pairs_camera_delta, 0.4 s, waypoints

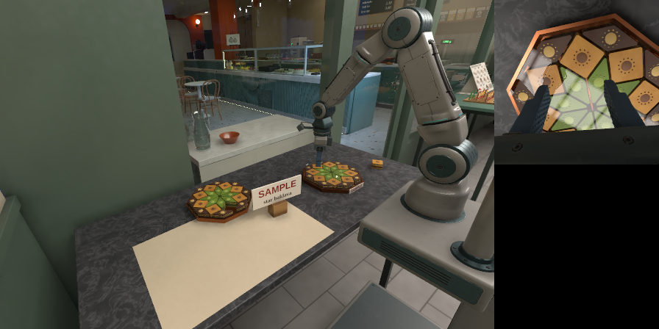R 311 -17 1041, 5 89 44, 30 -44 85, 58. Base. Camera 1415, -6 -90 -44

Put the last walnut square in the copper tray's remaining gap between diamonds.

position x=+148 y=-21 z=+38 rotation rx=+0.1 ry=+2.8 rz=+0.8 | base forward=+0 left=+0 turn_left=+0.0
